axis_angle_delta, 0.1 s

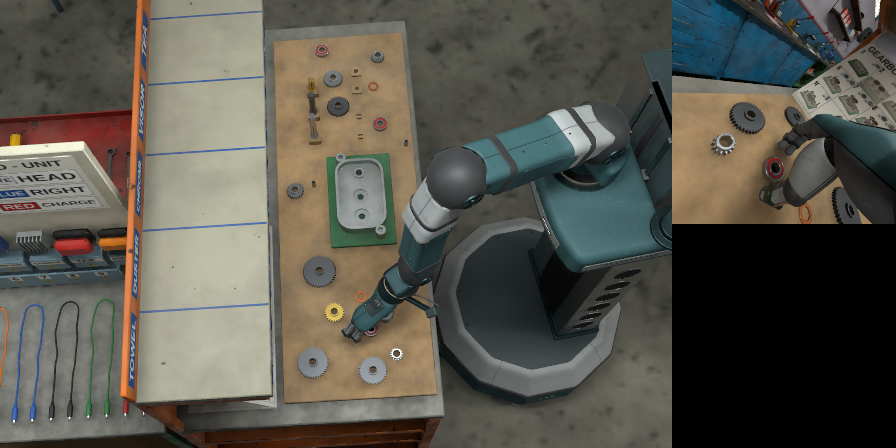R 514 162 34, 0 0 -100, 95 31 0, 57, tips 15 11 124, 24 83 125, 7 83 125. Camera 603 628 1827, -3 -37 -93, -98 19 -4

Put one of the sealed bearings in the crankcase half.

position: 0.0 0.0 -0.8; rotation: -0.31 -0.84 -0.44 0.1; gripper: 5.8; thumb: 0.0 0.0 0.0; index: 0.0 0.0 0.0; middle: 0.0 0.0 0.0
